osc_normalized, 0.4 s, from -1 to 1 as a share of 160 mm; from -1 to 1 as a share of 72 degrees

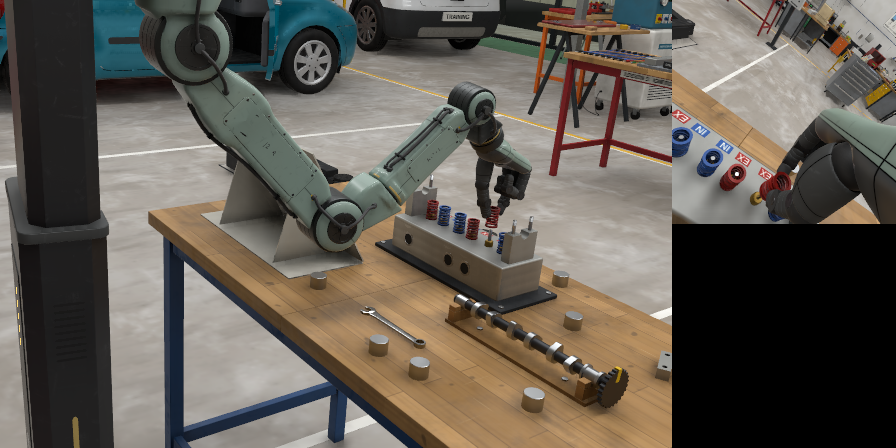R 741 62 1028, 0 0 -100, 98 17 0, 9, tips 21 36 148, 21 74 150, 8 54 76, -13 52 68. Base. Camera -233 -1195 1549, 41 84 -35, 91 -42 7

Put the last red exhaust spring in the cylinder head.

[0.002, 0.000, -0.056, 0.000, 0.000, 0.000, 1.00, 0.000, 0.000, 0.000, 0.000, 0.000, 0.000, 0.000, 0.000, 0.000, 0.000, 0.000, 0.000, 0.000, 0.000, 0.000]
